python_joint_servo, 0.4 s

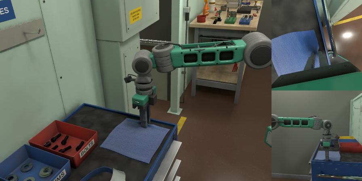R joints 25 46 10 45 1 78 20, 632 -272 975, 0 -1 -100, -73 -69 0, 17. Torso joints 519. Camera 897 492 1564, -26 -84 -48, -95 32 -6
arm.servo_j([0.440, 0.801, 0.177, 0.793, 0.018, 1.367, 0.357])
arm.gripper.move(0.017)
torso.move(0.519)

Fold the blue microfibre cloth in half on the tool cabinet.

arm.servo_j([0.432, 0.824, 0.169, 0.774, 0.026, 1.377, 0.354])
arm.gripper.move(0.006)
